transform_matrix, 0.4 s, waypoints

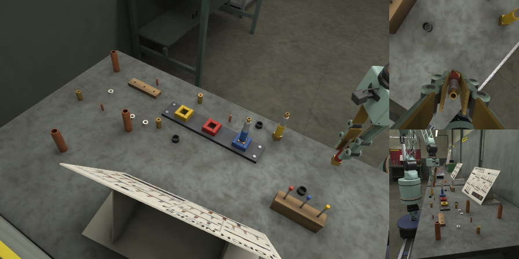R 226 -457 109, 0 0 -100, -97 -25 0, 21. Base. Camera 789 -774 699, -63 -14 -76, -28 96 6
matrix: 0.248 -0.969 -0.003 0.226 -0.969 -0.248 0.002 -0.457 -0.002 0.003 -1.000 0.109; gripper: 0.021
base: 0.000 0.000 0.000

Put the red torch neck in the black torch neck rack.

matrix: 0.184 -0.983 0.002 0.216 -0.983 -0.184 0.000 -0.596 0.001 -0.002 -1.000 0.181; gripper: 0.000
